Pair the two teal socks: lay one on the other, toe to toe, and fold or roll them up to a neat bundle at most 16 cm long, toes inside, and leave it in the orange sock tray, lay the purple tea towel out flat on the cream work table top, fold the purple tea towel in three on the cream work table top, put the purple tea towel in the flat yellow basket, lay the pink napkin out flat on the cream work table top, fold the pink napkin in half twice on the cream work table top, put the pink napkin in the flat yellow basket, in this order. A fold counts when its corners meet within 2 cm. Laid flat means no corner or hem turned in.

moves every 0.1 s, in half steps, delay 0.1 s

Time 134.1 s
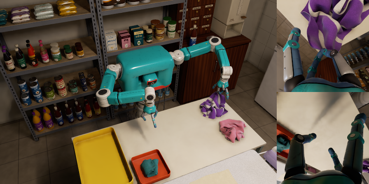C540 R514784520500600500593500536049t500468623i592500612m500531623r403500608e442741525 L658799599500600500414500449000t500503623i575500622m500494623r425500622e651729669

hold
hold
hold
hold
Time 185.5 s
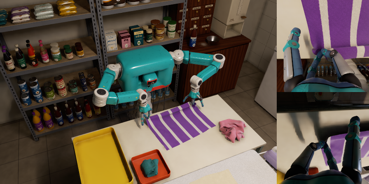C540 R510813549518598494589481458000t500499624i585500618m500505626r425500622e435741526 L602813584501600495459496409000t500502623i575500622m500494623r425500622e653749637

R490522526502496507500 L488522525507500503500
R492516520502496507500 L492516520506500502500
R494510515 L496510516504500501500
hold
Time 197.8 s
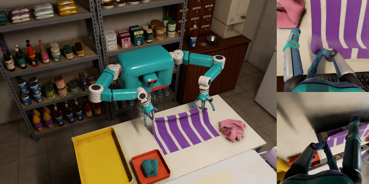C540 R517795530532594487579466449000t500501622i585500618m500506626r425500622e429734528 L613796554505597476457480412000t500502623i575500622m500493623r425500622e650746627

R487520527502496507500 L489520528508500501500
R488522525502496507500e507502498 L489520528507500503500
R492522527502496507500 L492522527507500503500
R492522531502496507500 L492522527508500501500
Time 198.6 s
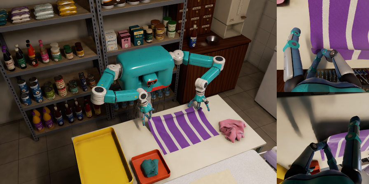C540 R513806543522597491586476455000t500501622i585500618m500506626r425500622e433738527 L608807566503599488459490409000t500502623i575500622m500493623r425500622e651749629

R489526528503496508500 L489522528508500501500
R487522527502496507500 L489522528507500503500
R487522527502494507500 L490522526507500503500
R488522530502494507500 L492522527508500501500
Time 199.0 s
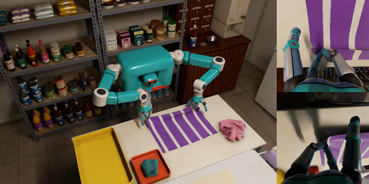C540 R510813549517598493589481457000t500501622i585500618m500506626r425500622e436741526 L606813572501600494459495409000t500502623i575500622m500493623r425500622e651752630

R489522528502496505500t500525479 L490522526508500501500
R492520525502496505500 L490518524506498500500
R492516520502496505500 L492510520506498500500
R494510515500498504500 L494506515
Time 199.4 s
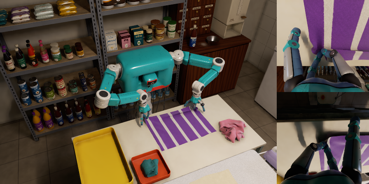C540 R508818554514599495590486460000t500502622i585500618m500506626r425500622e439744526 L604818577501600499460500409000t500502623i575500622m500493623r425500622e651754631

L497502507
hold
R499496502
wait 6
R499498504499500497500 L500498504507500498500
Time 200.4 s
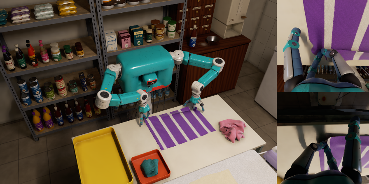C540 R508818555513599495591486460000t500502622i585500618m500506626r425500622e439745525 L604818578501600500460500409000t500502623i575500622m500493623r425500622e651754631

R495502507498500495500 L499498508513500494500
R493504508497500492500 L496500509519502490500
R493504508495500490500 L498500510523500490500
R493504508495498490500 L497500512523500490500
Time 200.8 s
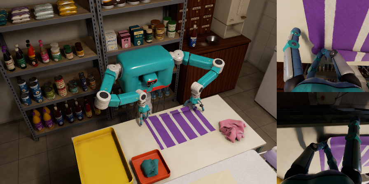C540 R507819556516598494590482460000t500501622i585500618m500506626r425500622e438746526 L604819579505600508459510409000t500502623i575500622m500493623r425500622e650755627

R493504508495498490500 L499500513523500490500
R494502509495500491500 L500500511521500491500
R495500507496500494500 L499498508514500493500
L500498506508500497500
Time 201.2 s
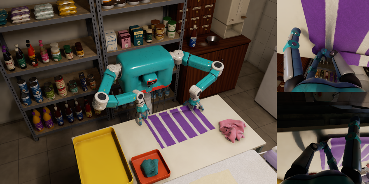C540 R506821557524597490588474461000t500501622i585500618m500506626r425500622e434749526 L604819581511596525461527412000t500503623i575500622m500494623r425500622e647756620

hold
hold
R499498502500502500500t500524479m500459461 Lm500530475
Rt500514488i503500498m500470474r494500498 Lt500489490i506500497m500520484r494500498
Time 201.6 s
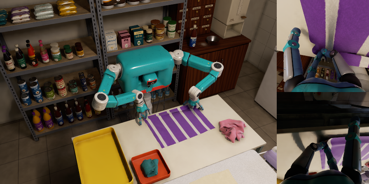C540 R506821557525596490588473462000t500501622i585500618m500506626r425500622e434750526 L603819582513595528461531413000t500503623i575500622m500494623r425500622e646757619

R497496501500500500500t500490499i504500497m500496491r486500493 Lt500509498i512500494m500497496r489500494
Rt500476502i509500493m500516497r484500491 Lt500524500i519500488m500480500r485500491
Rt500478501m500519497r488500492 Lt500524501i515500489m500477501r486500490
Rt500481501i507500494m500519500 Lt500518501
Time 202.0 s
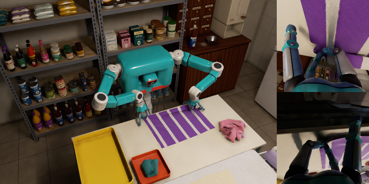C540 R506821557525596490588473461003t500491622i588500616m500508622r413500616e433750526 L604819582513595528461531413009t500513622i587500616m500490621r415500617e646757619

Rt500492500i506500495m500510500r496500497 Lt500506500m500490501r493500495
Rt500497501i503500497m500503501r496500497 Lm500497500
Ri503500497
Rt500501500i502500498
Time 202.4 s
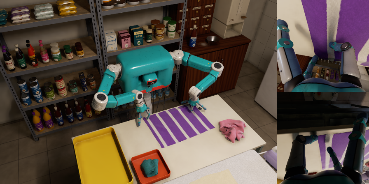C540 R506821557525596490588473461037t500474623i594500611m500525623r406500611e433750526 L604819582513595528461531413044t500529623i595500609m500471623r404500609e646757619

Li501500500
Rr499500499
hold
R499494502 L499494502
R497482503 L500486504
R494466504 L503476508
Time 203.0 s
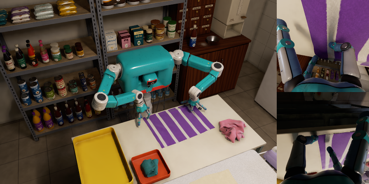C540 R506820557525596490588473461036t500475623i596500609m500525623r404500609e433749526 L604819582513595528461531413044t500529623i596500608m500471623r404500608e647756619

R494460504 L503470510
R493460502499498502500 L501468509
R494460500501496503500e479520505 L502466507
R493454495502490507500e477540504 L502462507496500500500
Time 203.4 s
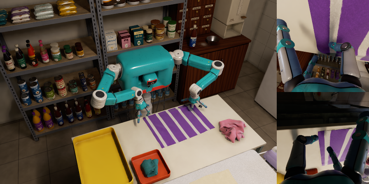C540 R505814558525596490588473462036t500475623i596500609m500525623r404500608e432744527 L604814584513595528461531413044t500529623i596500608m500471623r404500608e647754620

R491450490502480512500 L498458506490500505500e511470521
R493446480502474516500 L497456503484500507500
R496448473504474517500 L494456498482500508500
R496454462504474517500 L489460496482500508500
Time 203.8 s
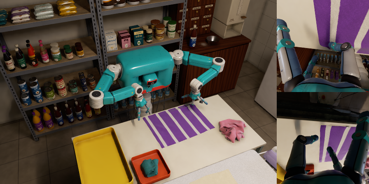C540 R503803555518598494594481473036t500475623i596500609m500525623r404500608e429744527 L604806584510597521460523411044t500529623i596500608m500471623r404500608e649748624

R495458453502474516500 L485462494482500508500
R496462449502476516500 L481466493482500508500
R496466449502478516500 L480470492484500509500
R499474454502482512500 L482476491486500507500
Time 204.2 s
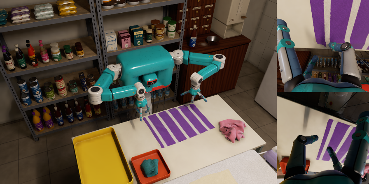C540 R502794544505600500600495493036t500475623i596500609m500525623r404500608e429736528 L600798582503600506459507409044t500529623i596500608m500471623r404500608e651743629

R499484465501486509500 L488482491490500505500
R499490480 L493488495
R500494494499498502500
hold
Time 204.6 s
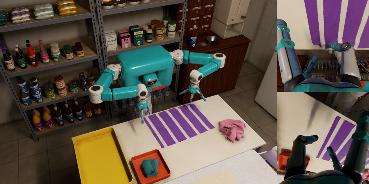C540 R502791538500600501600500502036t500475623i596500609m500525623r404500608e430735528 L598795580501600500459500409044t500529623i596500608m500471623r404500608e651743629

hold
L506498500500506500500t500495500m500504500
L511500500500516500500
L517504500500524500500t500495500m500504500
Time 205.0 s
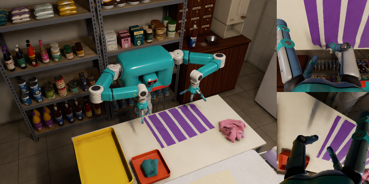C540 R502791538500600501600500502036t500475623i596500609m500525623r404500608e430735528 L599795580501600500456501410040t500526623i596500608m500473623r404500608e651743630

L520508499500530500500t500496500m500505500
L522514498500534500500t500494498i499500501m500508497r501500501
L522518498498534499500t500499500i499500500m500502500r501500500
L520524499500534500500t500494498i499500501m500508497r501500501
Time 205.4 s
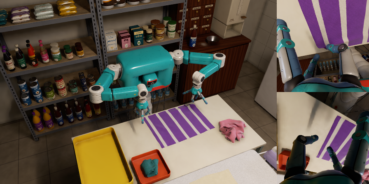C540 R502791538500600501600500502036t500475623i596500609m500525623r404500608e430735528 L604799579501600500434500425026t500520622i596500609m500480622r404500609e652744633

L516528498500536500500t500502501i501500499m500498502r499500499
L516532498500536500500t500502501
L515534500500534500500
L513538499500534500500i501500499
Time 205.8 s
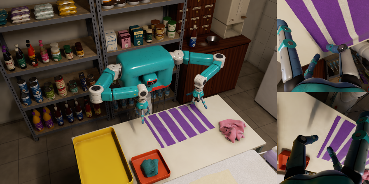C540 R502791538500600501600500502036t500475623i596500609m500525623r404500608e430735528 L607805579500600500418500442028t500521623i595500609m500479623r404500608e653747634

L512540498498534499500
L509546499498526499500
L508546501500516500500
L506540500500510500500
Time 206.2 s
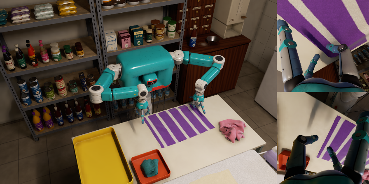C540 R502791538500600501600500502036t500475623i596500609m500525623r404500608e430735528 L610816578501600500408500461029t500521623i595500610m500478623r404500608e653751636

L504532500
L500516500
L499504502
hold
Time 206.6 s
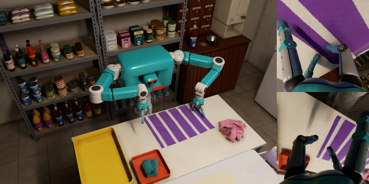C540 R502791538500600501600500502036t500475623i596500609m500525623r404500608e430735528 L611822578501600500407500464029t500521623i595500610m500478623r404500608e653755635

hold
L499500502
L499502502
L499504502
L499504502
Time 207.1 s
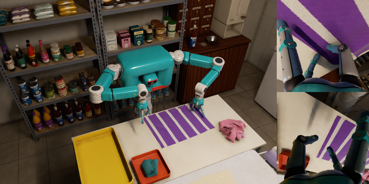C540 R502791538500600501600500502036t500475623i596500609m500525623r404500608e430735528 L611823578501600500407500464029t500521623i595500610m500478623r404500608e653756635

L499502502
hold
hold
Lt500495500i501500499m500506500
hold
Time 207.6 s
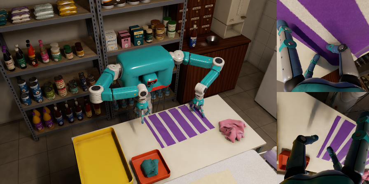C540 R502791538500600501600500502036t500475623i596500609m500525623r404500608e430735528 L611823578501600500407500464029t500521623i595500610m500478623r404500608e653756635

Lt500495500m500506500
Lt500495500m500506499
Lt500496500m500506499
Lt500496500m500505500
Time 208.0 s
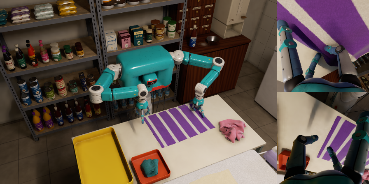C540 R502791538500600501600500502036t500475623i596500609m500525623r404500608e430735528 L611823578500600500407500464015t500514623i595500610m500485623r404500608e653756635

Lt500496500m500505500
Lt500496500m500505500
Lt500496500m500505500
Lt500496501m500505500
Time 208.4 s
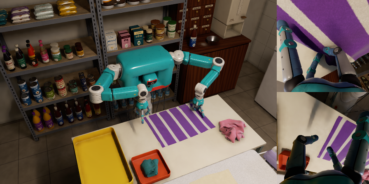C540 R502791538500600501600500502036t500475623i596500609m500525623r404500608e430735528 L611823578500600500407500464003t500509623i595500610m500492623r404500608e653756635

Lt500496501m500505500
Lt500495500m500507501
Lt500500499m500508501
L499498502t500491496i501500499m500512494r502500501
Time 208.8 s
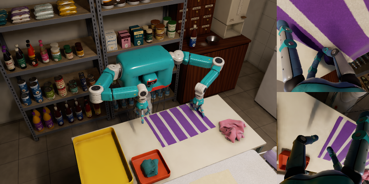C540 R502791538500600501600500502036t500475623i596500609m500525623r404500608e430735528 L611823578501600499407500464001t500507625i595500610m500493626r404500608e653756635

L497492501t500484492i498500501m500518487r505500504
L496480499t500480489i496500504m500523481r505500504
L496466499i495500504r505500504
L498460499i495500503r505500504
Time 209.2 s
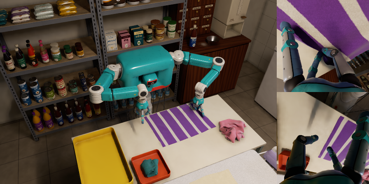C540 R502791538500600501600500502036t500475623i596500609m500525623r404500608e430735528 L610819578501600500407501464000t500505624i590500614m500492626r409500612e653754635

L499460497i496500503r505500504
L499460497i495500503r506500504
L497460497i495500503r506500504e501478498
L497464497i497500502r506500503
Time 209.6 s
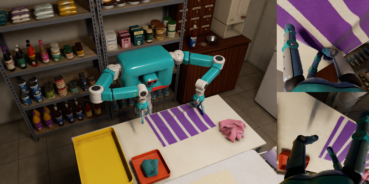C540 R502791538500600501600500502036t500475623i596500609m500525623r404500608e430735528 L610812577501600500407500464000t500505624i585500617m500492626r414500616e653752635

L498474499i496500502r506500503
L500484500r506500503
R499496502 L500490500r505500502
Li497500501r504500502
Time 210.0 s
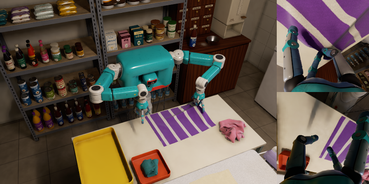C540 R502792538500600501600500502036t500475623i596500609m500525623r404500608e430735528 L610808577501600500407500464000t500505624i580500620m500492626r421500620e653749634

Li497500501
Li497500501
Li497500501r501500501
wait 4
L501504498
L501512496500498500500
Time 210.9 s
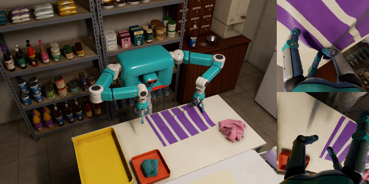C540 R502791538500600501600500502036t500475623i596500609m500525623r404500608e430735528 L610808576501600500407500464000t500505624i575500622m500492626r425500622e653748634

L501518492500496500500
L503518488500494500500
L504518484500494500500
L505516483500494500500m500526482
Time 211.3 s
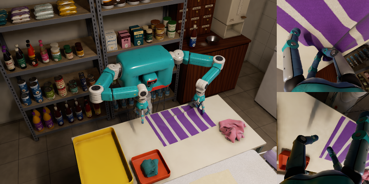C540 R502791538500600501600500502036t500475623i596500609m500525623r404500608e430735528 L610813574500600500408500461000t500505624i575500622m500492626r425500622e652752632

L507516481500494500500
L507514481498494499500
L505512483
L503508486500498500500
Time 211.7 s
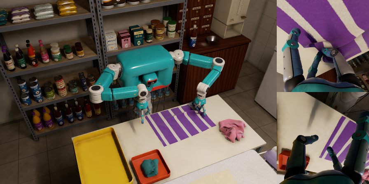C540 R502791538500600501600500502036t500475623i596500609m500525623r404500608e430735528 L612817570501600500410500457000t500505624i575500622m500492626r425500622e651754630

hold
L501498498
hold
hold
hold
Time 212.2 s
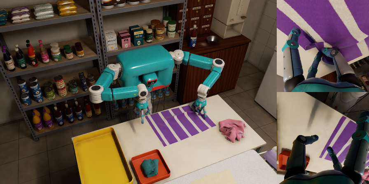C540 R502791538500600501600500502036t500475623i596500609m500525623r404500608e430735528 L612818568500600500410500456000t500505624i575500622m500492626r425500622e651755629

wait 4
L496486505
L493476508
L490466513
L490464520
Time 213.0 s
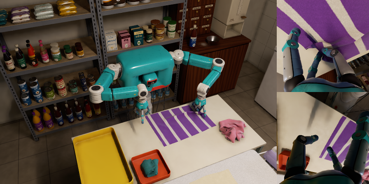C540 R502791538500600501600500502036t500475623i596500609m500525623r404500608e430735528 L611814570500600500410500456000t500505624i575500622m500492626r425500622e651753629

L490464524
L487468527
L486478529500498500500
L488486532
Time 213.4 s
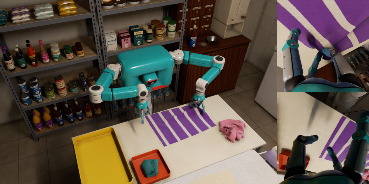C540 R502791538500600501600500502036t500475623i596500609m500525623r404500608e430735528 L609808574501600500410500456000t500505624i575500622m500492626r425500622e652750632

L486488535500496500500
L483490538500496500500
L480492539502496501500
L482496540502496501500e504488517
